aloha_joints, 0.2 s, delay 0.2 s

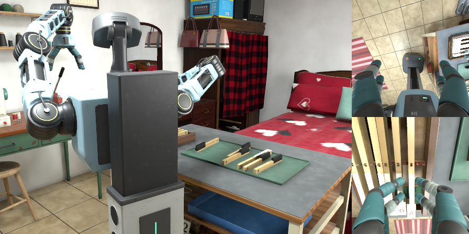R joints -22 121 7 108 -68 65 10, 425 -397 84, 0 -1 -100, -98 -21 0, 19, tips 19 -19 131, 19 17 131, -19 18 131, -19 -20 131. L joints 139 2 -111 42 -44 115 -49, 475 60 429, 0 0 -100, 0 -100 0, 112, tips 19 66 131, 19 -66 131, -19 -66 131, -19 66 131. Torso joints 614. Base. Camera -874 406 520, 81 -54 -23, -56 -83 0
[2.425, 0.042, -1.933, 0.733, -0.763, 2.008, -0.855, 1.00, 0.019, 0.066, 0.131, 0.019, -0.066, 0.131, -0.019, -0.066, 0.131, -0.019, 0.066, 0.131, -0.392, 2.104, 0.121, 1.892, -1.184, 1.141, 0.170, 0.17, 0.019, -0.019, 0.131, 0.019, 0.017, 0.131, -0.019, 0.018, 0.131, -0.019, -0.020, 0.131, 0.614, 0.000, 0.000, 0.000]

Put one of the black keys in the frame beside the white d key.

[2.425, 0.043, -1.932, 0.734, -0.763, 2.008, -0.855, 1.00, 0.019, 0.066, 0.131, 0.019, -0.066, 0.131, -0.019, -0.066, 0.131, -0.019, 0.066, 0.131, -0.377, 2.102, 0.123, 1.887, -1.171, 1.159, 0.161, 0.18, 0.019, -0.018, 0.131, 0.019, 0.018, 0.131, -0.019, 0.018, 0.131, -0.019, -0.019, 0.131, 0.614, 0.000, 0.000, 0.000]
